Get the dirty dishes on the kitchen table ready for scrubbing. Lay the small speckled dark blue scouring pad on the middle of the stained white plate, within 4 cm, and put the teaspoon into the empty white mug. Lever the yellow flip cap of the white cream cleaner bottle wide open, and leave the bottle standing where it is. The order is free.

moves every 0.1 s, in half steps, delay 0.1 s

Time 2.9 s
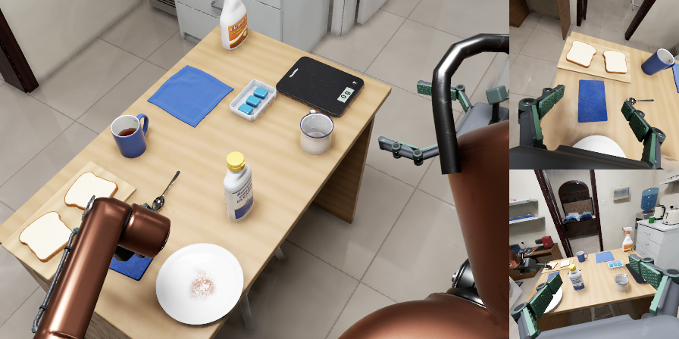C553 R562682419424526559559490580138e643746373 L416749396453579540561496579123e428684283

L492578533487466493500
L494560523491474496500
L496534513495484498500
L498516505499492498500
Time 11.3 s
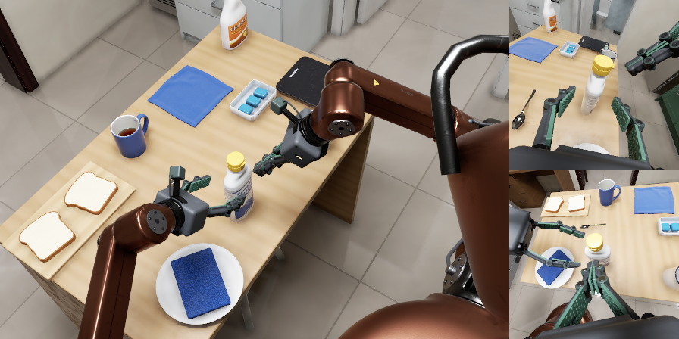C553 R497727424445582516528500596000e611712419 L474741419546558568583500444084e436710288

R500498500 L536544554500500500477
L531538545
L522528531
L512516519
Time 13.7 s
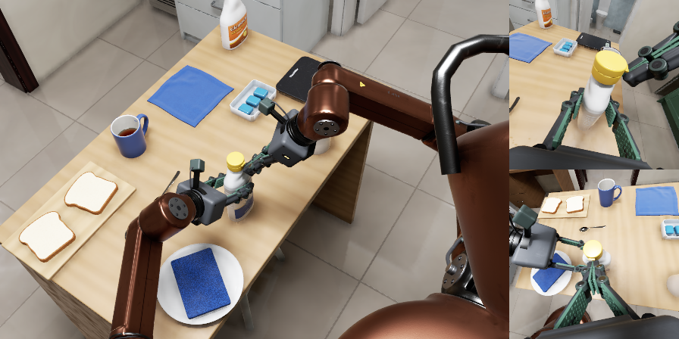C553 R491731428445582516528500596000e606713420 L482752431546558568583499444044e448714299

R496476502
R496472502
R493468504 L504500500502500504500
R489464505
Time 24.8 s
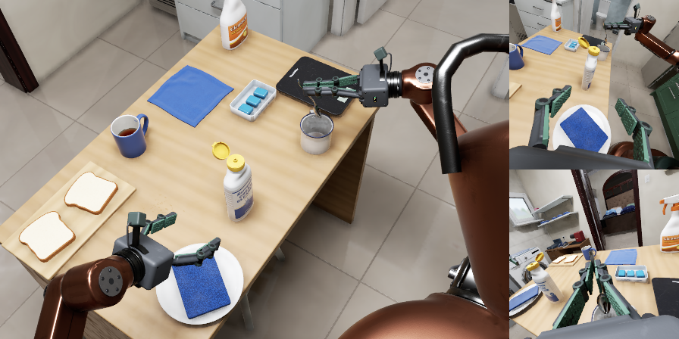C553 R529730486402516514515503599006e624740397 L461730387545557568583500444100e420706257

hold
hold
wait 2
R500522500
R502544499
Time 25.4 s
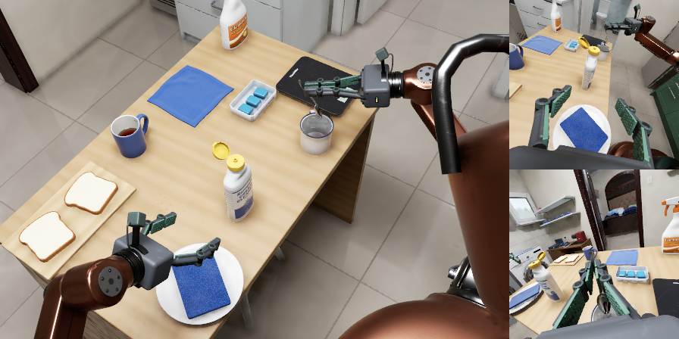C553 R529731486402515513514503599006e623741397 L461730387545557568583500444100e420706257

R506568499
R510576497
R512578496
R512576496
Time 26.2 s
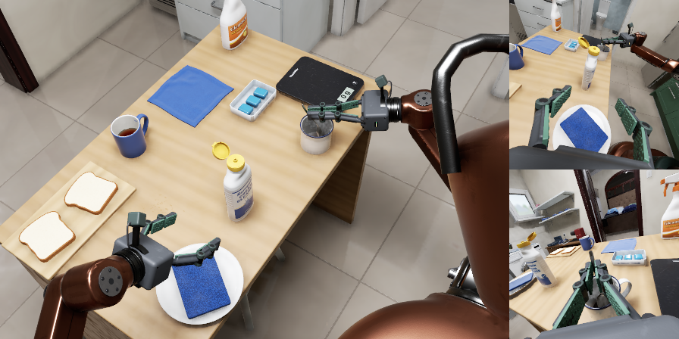C553 R532753485402515513514503599006e619749392 L461730387545557568583500444100e420706257

R502518499
R502508499
hold
hold
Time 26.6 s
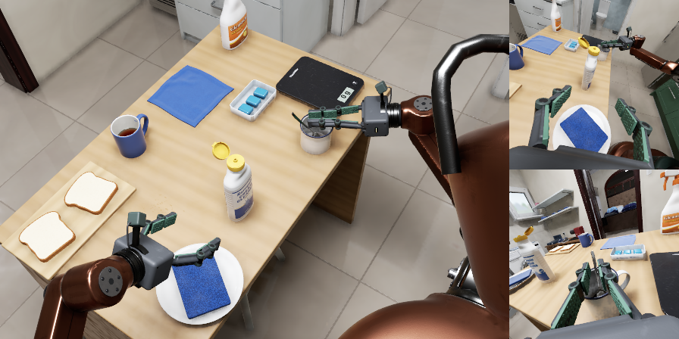C553 R532757485402516513514503599021e618750392 L461730387545557568583500444100e420706257

hold
hold
hold
R514478497
R531456495
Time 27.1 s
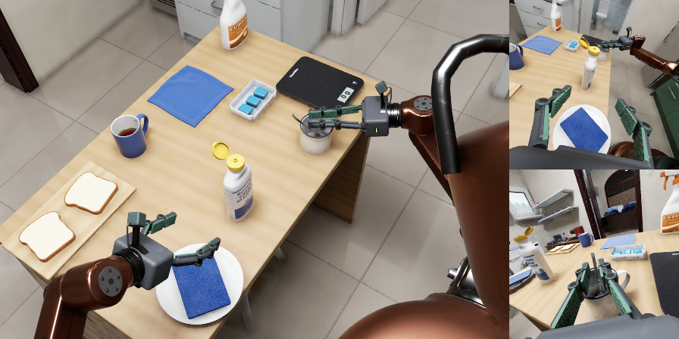C553 R532757485402516513514503599021e618750392 L461730387545557568583500444100e420706257

R550428493
R558412491501500502523
R566402489
R569400490500498500540
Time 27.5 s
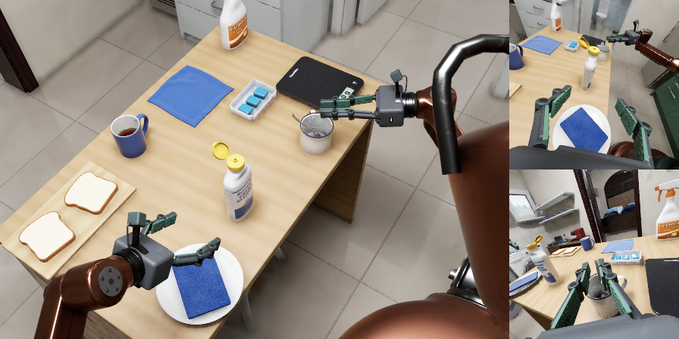C553 R541744484402516513514503599022e625746391 L461730387546557568583500444100e420706257

R571408489500498500540
R564416490500498500540
R552436492501500502539
R538454495
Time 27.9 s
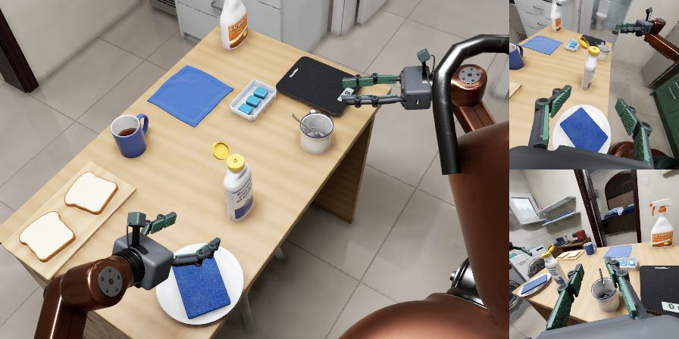C553 R553729482402516513514503599054e635738390 L461730387546557568583500444100e420707257

R521474496
hold
hold
hold
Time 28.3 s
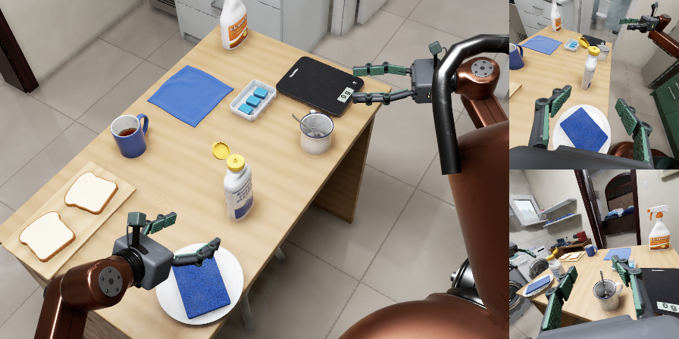C553 R557724482402515513514503599080e638736390 L461730387546557568583500444100e420707257

hold
hold
hold
hold
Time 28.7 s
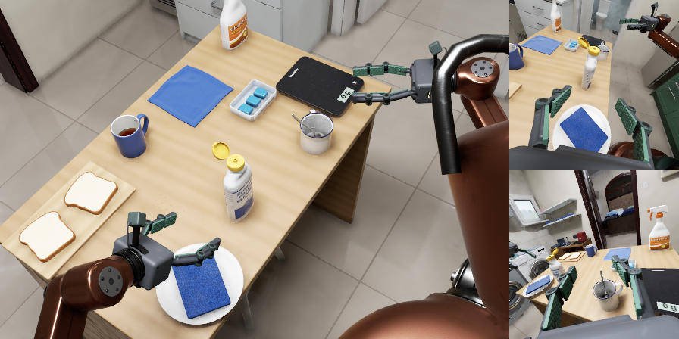C553 R557724482402515513514503599080e638736390 L461730387546557568583500444100e420706257

hold
hold
hold
hold
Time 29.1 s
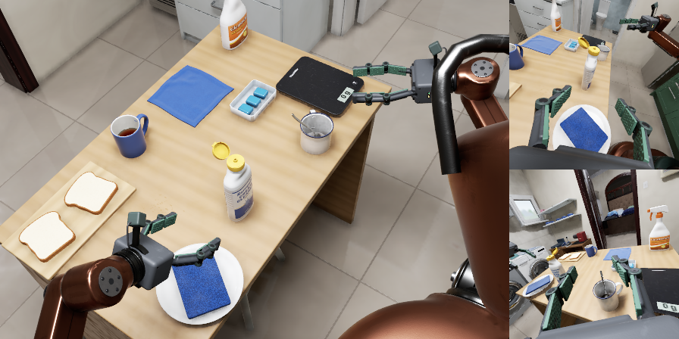C553 R557724482402515513514503599080e638736390 L461730387546557568583500444100e420706257

done
